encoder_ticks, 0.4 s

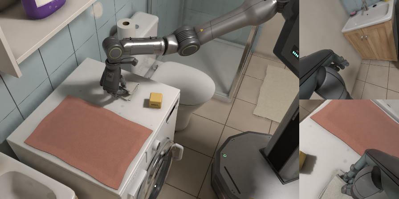R joints 58 20 45 23 -97 -40, 776 -335 47, -37 -34 -86, 63 58 -51, 3, tips 18 38 150, 28 58 149, 8 60 148, -12 51 66, -26 50 61. L joints 31 50 98 46 -88 14, 688 496 165, 0 0 -100, -100 0 0, 114, tips 18 13 147, 25 -124 148, 5 -124 149, -15 -125 145, -33 -123 122. Torso joints 761. Camera 957 555 992, -22 -63 -75, -95 33 1
2704,2274,2561,2315,939,1594,3,18,38,150,28,58,149,8,60,148,-12,51,66,-26,50,61,2396,2613,3162,2568,1048,2212,114,18,13,147,25,-124,148,5,-124,149,-15,-125,145,-33,-123,122,761

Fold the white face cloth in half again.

2691,2277,2584,2329,947,1597,0,19,60,143,26,51,147,7,55,146,-12,51,66,-25,49,61,2397,2612,3162,2568,1047,2212,114,18,13,147,25,-124,148,5,-124,149,-15,-125,145,-33,-123,122,761
